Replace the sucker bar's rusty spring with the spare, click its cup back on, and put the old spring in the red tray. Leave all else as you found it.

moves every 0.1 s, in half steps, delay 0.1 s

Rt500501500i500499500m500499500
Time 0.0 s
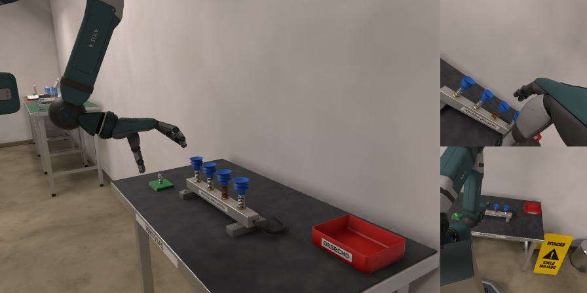C514 R458560465544588518584452525096t515488623i521606624m504606625e440444454

R514500503497500505500t500511501i500488501m500488500
R533500507495500513500i500487501
R558500514491500523500t500514501i500487500m500488500
R578502518488500530500t500513500i500488500m500488500
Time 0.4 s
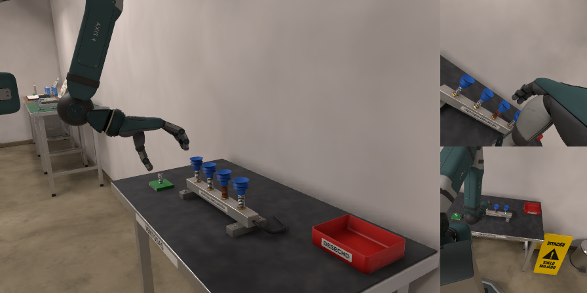C514 R461560466541590516586456526085t515497624i521595625m504597625e438441454

R592502519485500536500t500513500i500488500m500488500
R596500520484500538500t500511500i500495500m500488500
R596504520486500538500t500505500i500495500m500495500
R598512520487500534500t500499500i500499500m500499500
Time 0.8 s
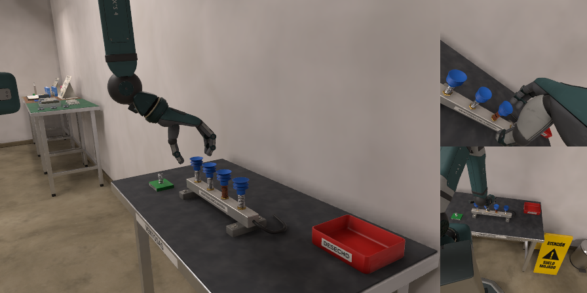C514 R480562470516599506594483529055t515512624i521582625m504582625e432428450

R586520518490500527500t500504500i500495500m500499500
R563526511495500515500t500499500i500499500m500499500
R536522505t500506500i500496500m500497500
Rt500501500i500501500m500499500
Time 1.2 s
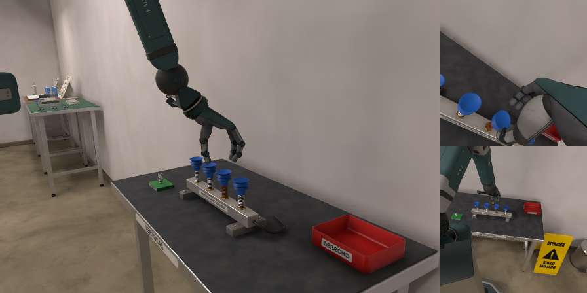C514 R495566473499600500596501529051t515514625i521579625m504580625e434432450

Ri500501500
Rt500499500
Rt500499500
R500512500
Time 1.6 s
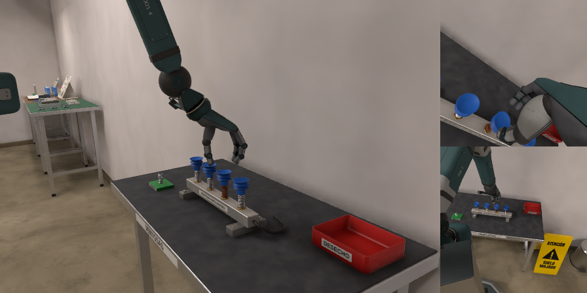C514 R496567473500600500596500529049t515515625i521579625m504579625e435434450

R500530500
R500542498
R500546498
R500532498
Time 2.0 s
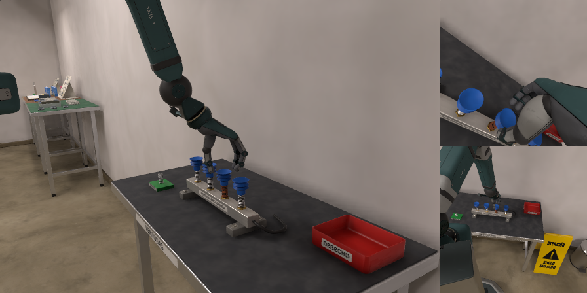C514 R496573473500600500596500529050t515515625i521580625m504579625e438438451

R500514500
R500502500
hold
R500500500500500500500t500501500i500499500m500499500
Rt500505500i500495500m500495500
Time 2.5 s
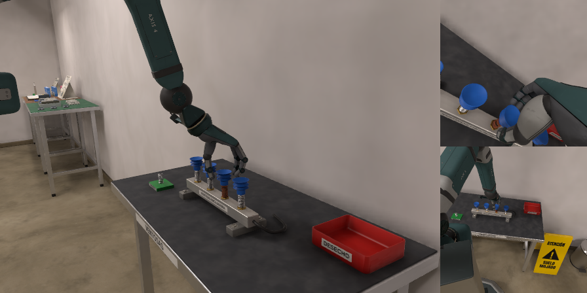C514 R496576473500600500596500529050t515515625i521580625m504579625e439441452

hold
Rt500505500i500495500m500495500
Rt500504500i500495500m500495500
Rt500504500i500495500m500495500
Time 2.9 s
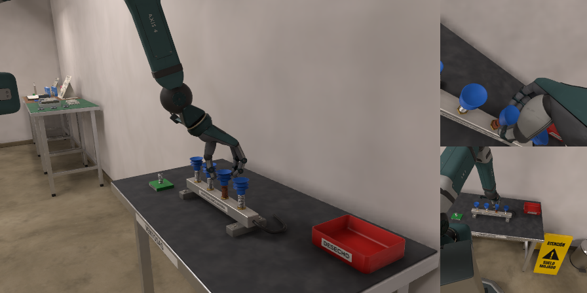C514 R496576473500600500596500529040t515520625i521574625m504574625e439441452

Rt500504500i500495500m500495500
Rt500499500i500495500m500495500
Rt500501500i500499500m500499500
Rt501512497i500494498m500496498
Rt502524494i499488496m500494497
Rt502530491i499483495m500491497
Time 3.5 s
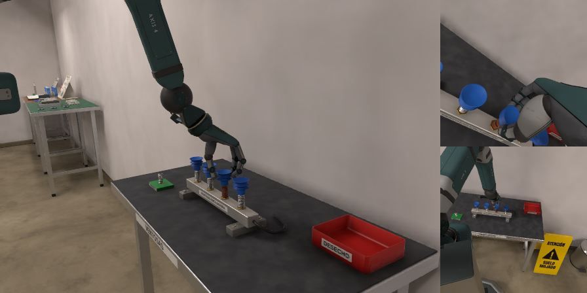C514 R496576473500600500596500529034t515521625i521569625m504570626e439441452

Rt502528492m500490497
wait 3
R502498498
hold
hold
R502490498
R502480498
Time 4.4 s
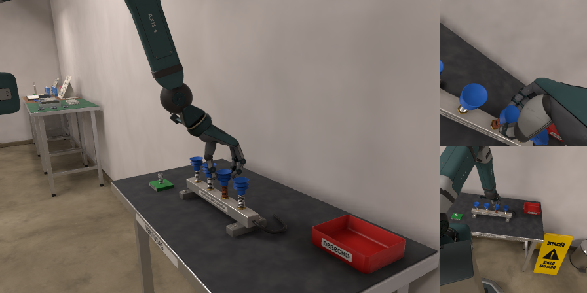C514 R496576473500600500596500529031t515523624i521568625m503569625e439441452

R502470498
R500466500
R498480500
hold
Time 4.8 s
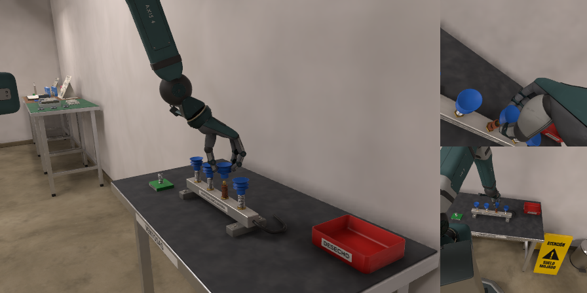C514 R496571473500600500596500529031t515523625i521568625m503569625e438437451

hold
hold
hold
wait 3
R485498493
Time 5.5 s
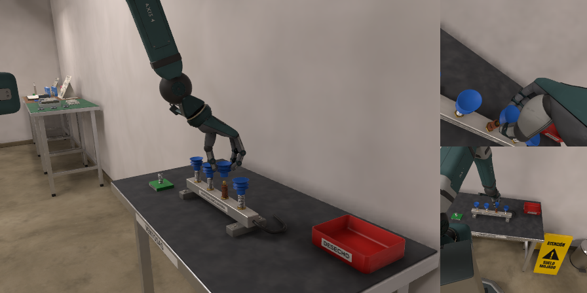C514 R496571473500600500596500529031t515523625i521568625m503569625e437437451

R469500483500502500500t502526492i499485495m501491497
R449518471500504500500
R436544462500504500500t501525493
R427560459500504500500t501524493i500485496
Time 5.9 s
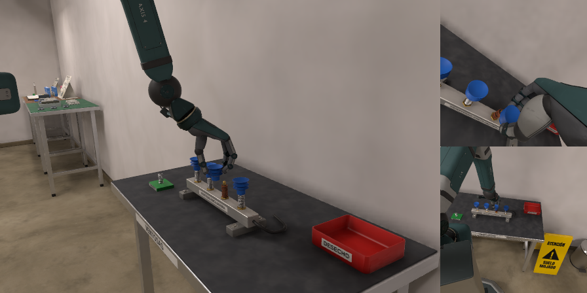C514 R489573469500600500596500528031t515523624i521568625m503569625e437435450

R429564459500506500500
R440570465i500486496
R455576472500504502500
R475570485
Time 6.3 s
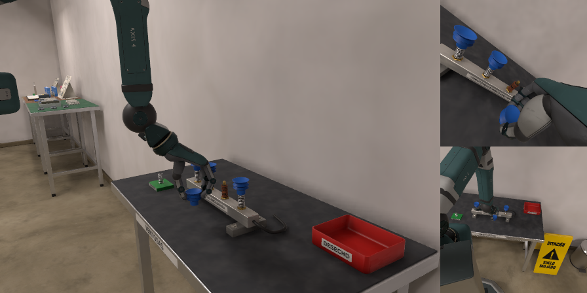C514 R477585462500600500597500525031t515523624i522568625m504569625e442444449

R491556494
R500540498
R500528500
R500514500
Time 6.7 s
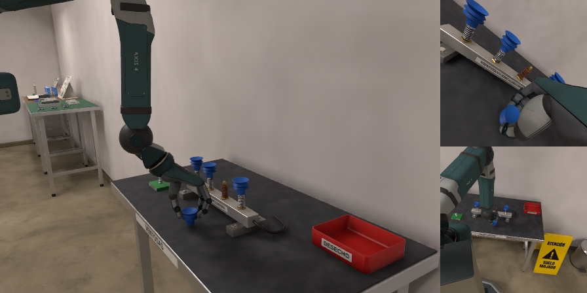C514 R473598460499600500597501524031t515523624i522568625m504569625e446456449

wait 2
Rt501518495i499489497m501493498
Rt500506499i499496499m500498499
Rt500499500i500501500m500501500
Rt500497500i500503500m500503500
Rt500496500i500505500m500505500
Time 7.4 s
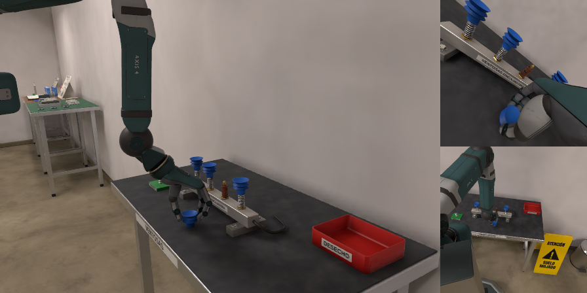C514 R473599460499600500597501524033t515522625i522569625m504570625e446458449

Rt500491500i500511500m500510500
Rt500493500i500509500m500508500
Rt500496500i500505500m500504500
hold
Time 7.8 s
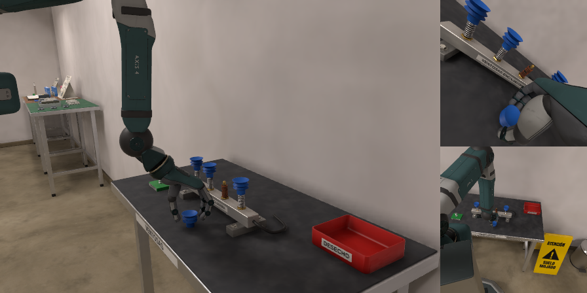C514 R473599460499600500597501524049t515514625i522578625m504579626e446458449

Ri499500500
R500496500t500501500
R500478500
R502454500
R511428506
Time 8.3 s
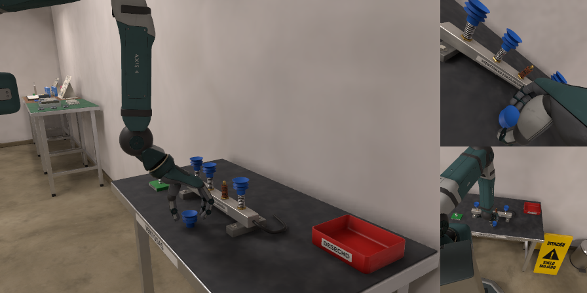C514 R473597460499600500597501524051t515514625i521579625m504580626e446456449

R524412513500498500500
R548418526500496500500
R570436539500494500500
R586460548500494500500
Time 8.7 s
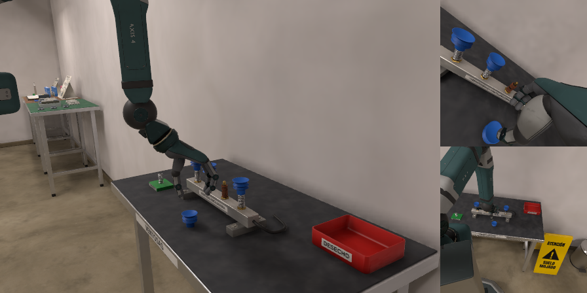C514 R478581462500600500597500525050t515514625i521579625m504580626e440441449

R586480550500494500500
R562516537
R535544519
R513556507
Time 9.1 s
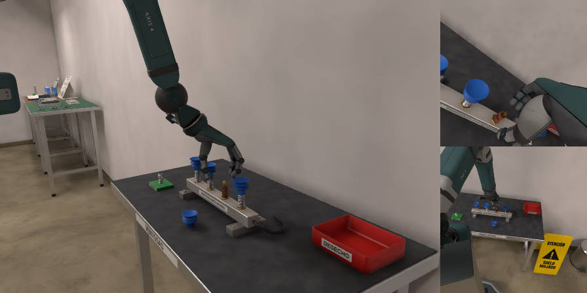C514 R493576471500600500596500529050t515514625i521579625m504580626e440441451

R504548503
R498528502
R498510500
hold
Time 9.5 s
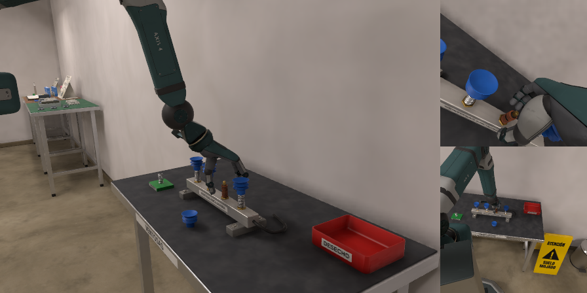C514 R496586472500600500596500529050t515514625i521579625m504580626e443450452

hold
Rt500505500i500495500m501494500
hold
Rt500505500i500495500m500494500
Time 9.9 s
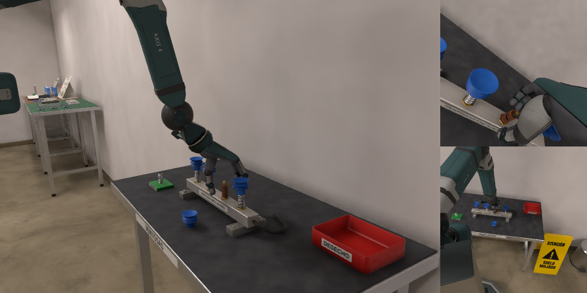C514 R496587472500600500596500529046t515516625i521577625m504577626e443450452

Rt500505500i500495500m500494500
Rt500504500i500495500m500494500
Rt500505500i500496500m500494500
Rt500505500i500496500m500494500
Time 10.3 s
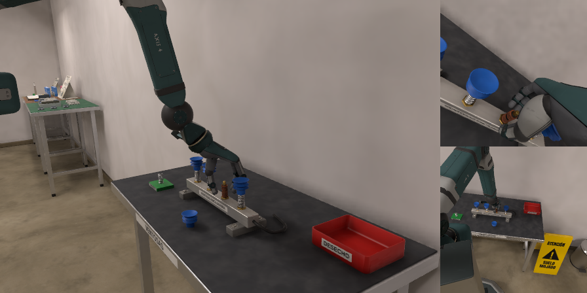C514 R496587472500600500596500529035t515521625i521572625m504570626e443450452

Rt500505500i500496500m500494500
Rt500505500i500496500m500494500
Rt500505500i500495500m500494500
Rt500506500i500495500m500494500
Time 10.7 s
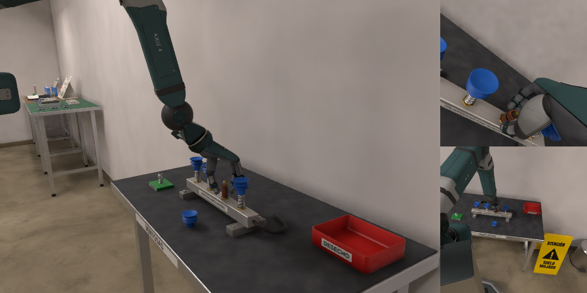C514 R496587472500600500596500529022t515527625i521566625m504562626e443450452

Rt500505500i500495500m500494500
Rt500506500i500495500m500494500
Rt500506499i500495500m500494499
R500496500t500501499i500495500m500499499
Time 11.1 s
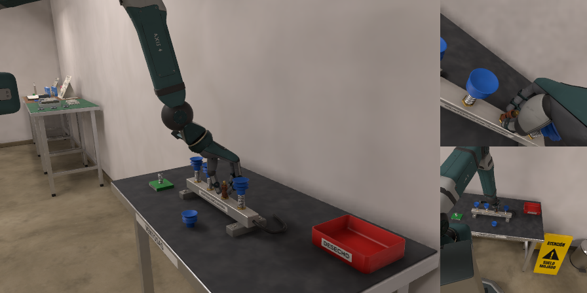C514 R496587472500600500596500529011t515533625i521560625m504556626e443450452

R500478500t500504499i500499500m500497499
R500454500t500509497i500497498m500496498
R498436500t501514497i500495498m500495498
R490432500t501511497i500495498
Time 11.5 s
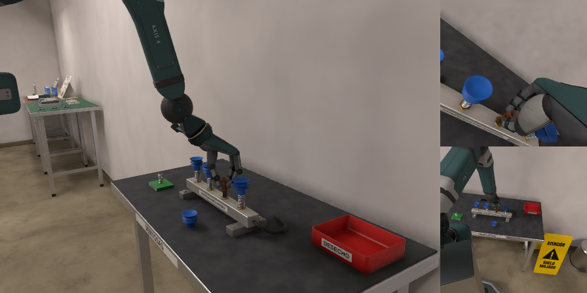C514 R496580472500600500596500529009t515533624i521559625m504555626e442446452

R460456504500496500500
R427486508500494500500t500508498i499494498
R404516509500492500500t500509497i499493498
R396534509500490502500t500511497m501495498
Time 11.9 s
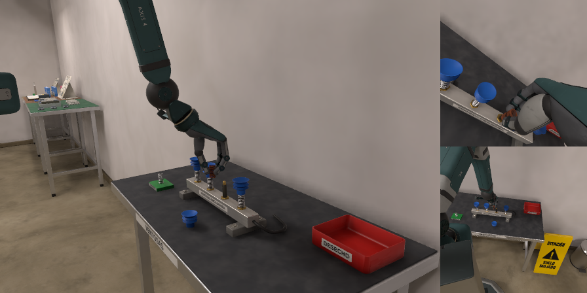C514 R486573473501600500595499531008t516535625i521560625m504555626e437436452

R394546511500488502500t500512496i500492497
R400552510500488500500t500508497i500494498m501496498
R416564509500490500500
R437574508500492502500
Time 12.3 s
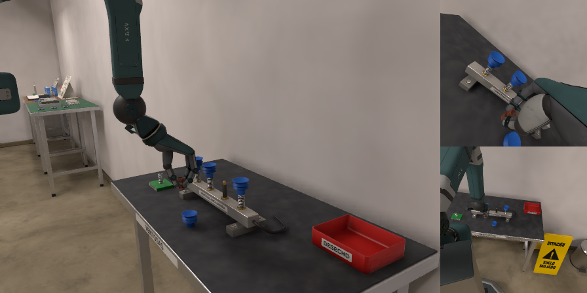C514 R465583475501600500592500539008t516534624i522559625m504555626e437441458

R464574505i499495498
R485564503
R496548501
R498532502
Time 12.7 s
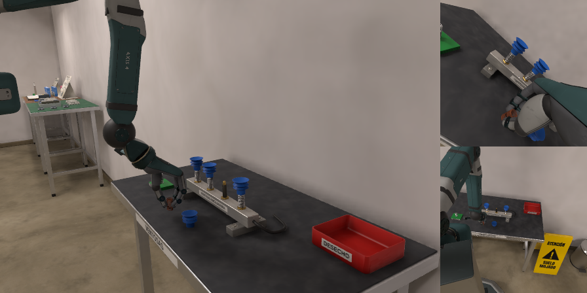C514 R459597475500600500591500541008t516534624i521559625m504555626e441455463

hold
R500504500
hold
hold
Rt500507499i500496499m500497499
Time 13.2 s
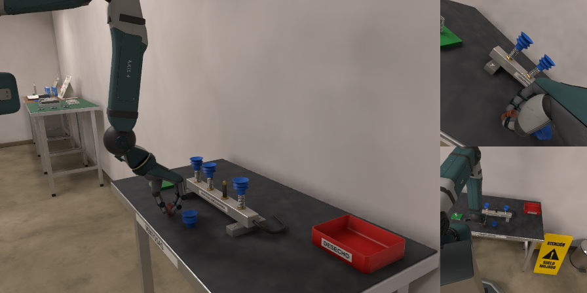C514 R458600475500600500591500541008t516534624i521559625m504555626e442459464

Rt500502500i500499500m500499500
Rt500499500i500501500m500501500
Rt500497500i500503500m500503500
Rt500495500i500505500m500505500
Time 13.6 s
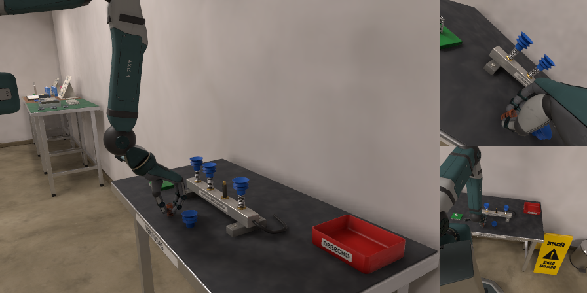C514 R458600475500600500591500541010t516533625i521560625m504556626e442459464

Rt500488499i500513500m500515499
Rt500491499i500509500m500513499
Rt499495500i500505500
hold
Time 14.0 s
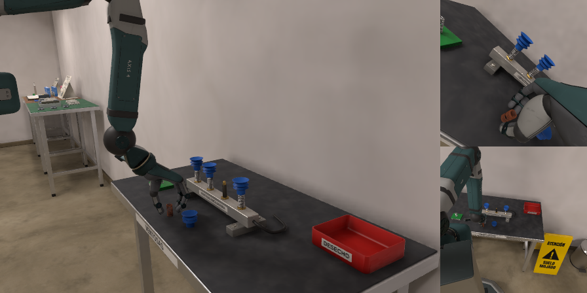C514 R458600475500600500591500541032t516523624i521571625m504569625e442459464

hold
R500496500
R500478500
R499458504
R496438520500496500500
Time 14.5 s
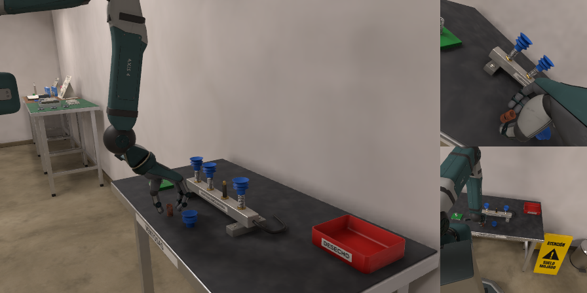C514 R458598475500600500591500541033t515523625i521571625m504571625e441458463

R490432539500488500500
R482450568500482500500
R475474591500476500500
R473488605500474500500
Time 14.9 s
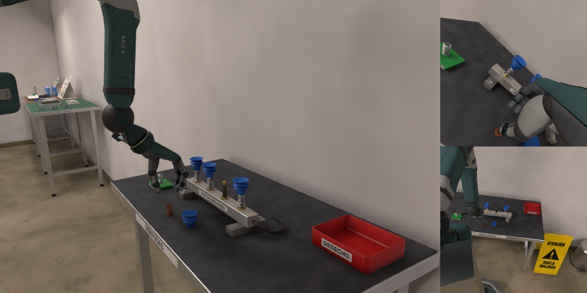C514 R457586483500600500588500548033t515523625i521571625m504571625e435445467

R472490607500474500500
R472488607500474500500
R470488606500476500500
R470490606502476500500
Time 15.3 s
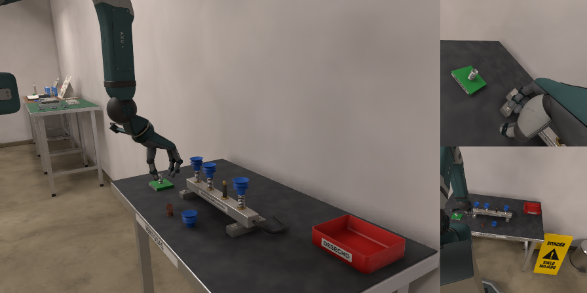C514 R451584504500600500577500564033t515523625i521571625m504571625e426443478

R470492606502478500500
R471496604502480500500
R473502594500482500500
R479516565500488500500
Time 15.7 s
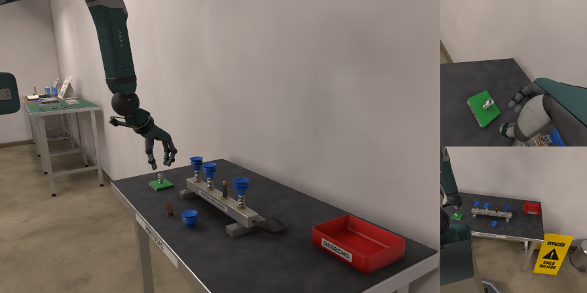C514 R446582525500600500566500575033t515523625i521571625m504571625e418443487

R489526534500494500500
R493522513
hold
hold
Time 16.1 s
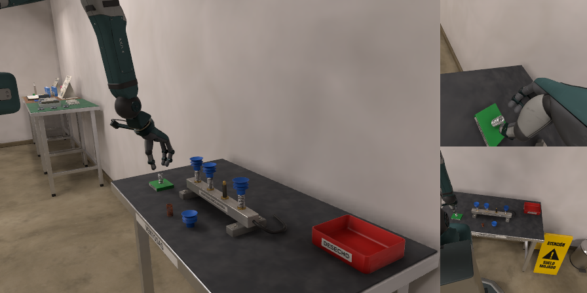C514 R443586534500600499561501579033t515523625i521571625m504571625e415448492

hold
R502514500
R502528500
R502538500
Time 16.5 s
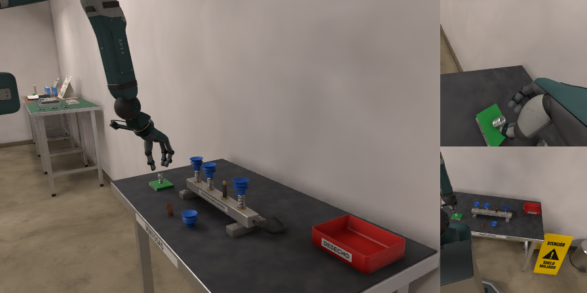C514 R443587534500600500561500579033t515523625i521571625m504571625e415449492

R500540500
R500538500
R500530502
R502518502
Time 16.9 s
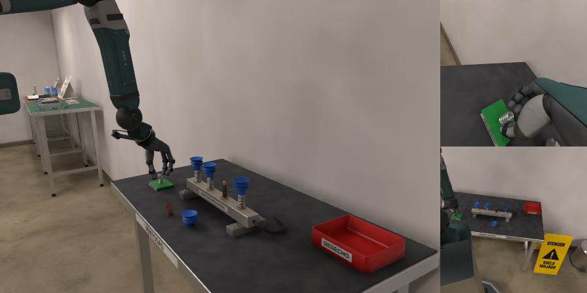C514 R443595534500600500562501579033t515523625i521571625m504571625e417456494

hold
hold
hold
Rt500507500i500495500m500495500
hold
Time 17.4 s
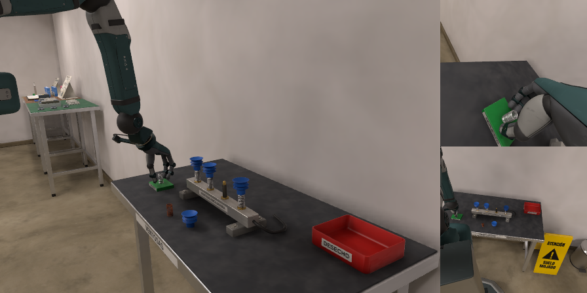C514 R443598535500600500562500579033t515523625i521571625m504571625e417459495

Ri500495500
Rt500505500i500495500m500495500
Rt500505500i500495500m500495500
Rt500505500i500495500m500495500
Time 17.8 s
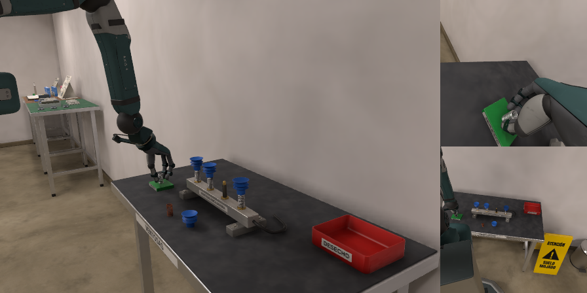C514 R443598535500600500562500579018t515531625i521564625m504564625e417459495

Rt500505500i500495500m500495500
Rt500500499i500495500m500495500
R500500500i500494500m500495500
Rt500503499i500499500m500500499
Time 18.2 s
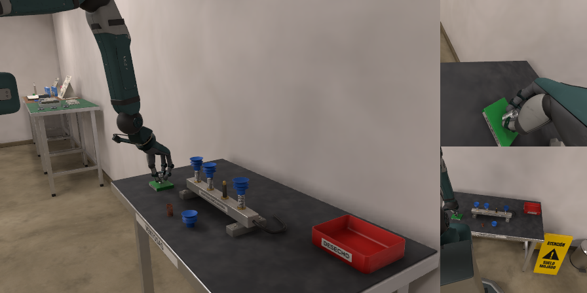C514 R443597535500600500562500579011t515533625i522559626m504558625e417459495

R500500500500500500500t501510498i499497498m500500499
Rt501515496i499495497m500499499
Rt501516496i499492497m500496499
R500500500t501512497i500493498
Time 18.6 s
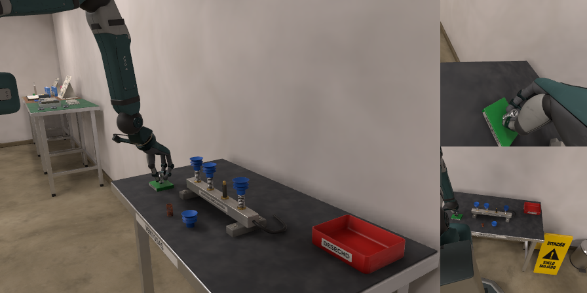C514 R443598535500600500562500579009t515535624i521559625m504559625e417459495

R500488500t501509497i500494498m500497498
R500466500t501509497
R503440496i499494498
R508416489500502500500
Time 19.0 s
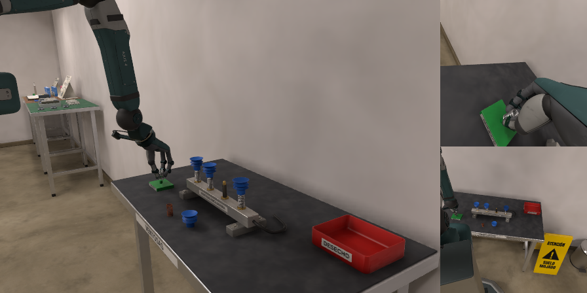C514 R443593535500600500562500579008t515535624i522558625m504559625e417456494

R519404477500506500500
R530406463500510500500t501511497i499493498m501496499
R543422450500516500500t501512496i499492497
R556440434500520502500t501513496i499491497
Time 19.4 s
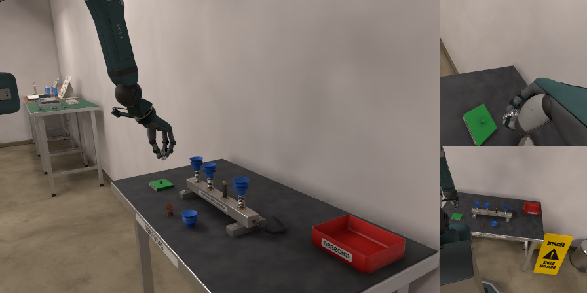C514 R448574529500600500566499575008t515536624i521559626m504559625e415439487

R565460423498522502500m500495498
R570476418498522500500
R573488415500524500500
R573492413500526500500
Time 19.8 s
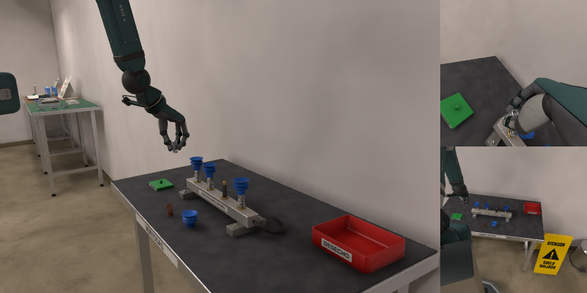C514 R461567514500600500577500564008t515536624i521558625m504559625e419431476

R573494413500524500500
R573496413498524500500
R575496413498524500500
R575496411500524500500
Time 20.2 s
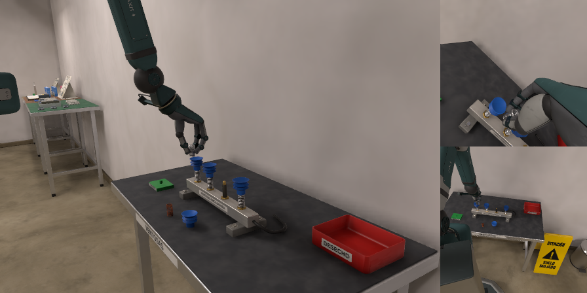C514 R475566497499600500587500550008t515536624i521558625m504559625e426430466

R573496411500522498500
R571498412500522498500
R563510421500520500500
R552530437500516500500
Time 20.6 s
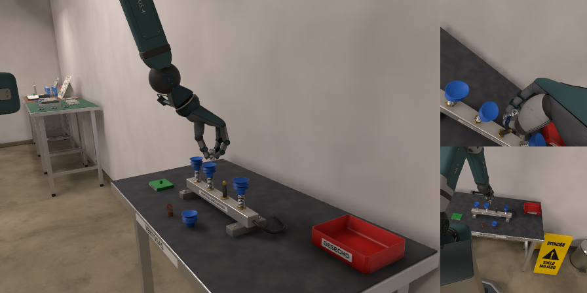C514 R490565480500600501594500535008t515536624i521558625m504559625e432431455

R534544456498510500500
R517546477
R506534491
R501516496
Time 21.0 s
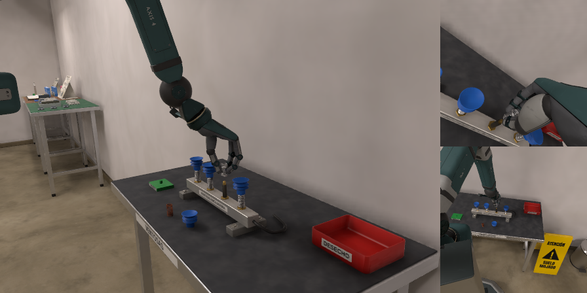C514 R496574473499600500596501529008t515536624i521558625m504559625e438438451

hold
hold
R500500500
R500502502
R497504504
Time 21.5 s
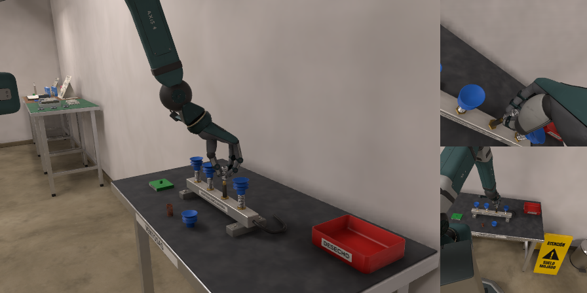C514 R496575472500600500596500529008t515536624i521558625m504559625e439440451

R495506503
R496510501500500500500
R498512500
R500512500
